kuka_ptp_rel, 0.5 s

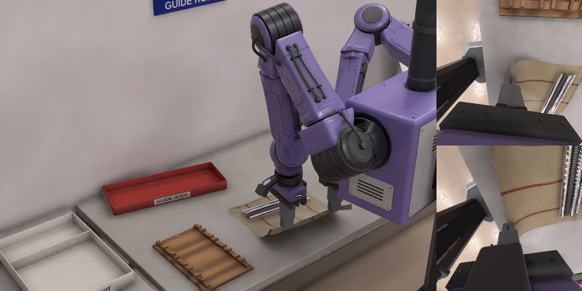R joints 112 7 55 130 -76 -60 59, 255 -9 873, 0 0 -100, 96 -28 0, 2. L joints 141 -3 23 140 -74 -14 -6, 295 137 872, 1 -1 -100, 96 -28 1, 2. Torso joints 781. Base. Camera -582 1209 1815, 64 -61 -46, -70 -72 -2

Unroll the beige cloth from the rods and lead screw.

R: PTP_REL {A1 -4.65, A2 -3.75, A3 -3.42, A4 -2.47, A5 -7.07, A6 2.01, A7 4.09}
R: GRIP(0.0)
L: PTP_REL {A1 -10.83, A2 3.84, A3 -0.29, A4 -2.33, A5 -29.58, A6 -8.08, A7 29.65}
L: GRIP(2.8)
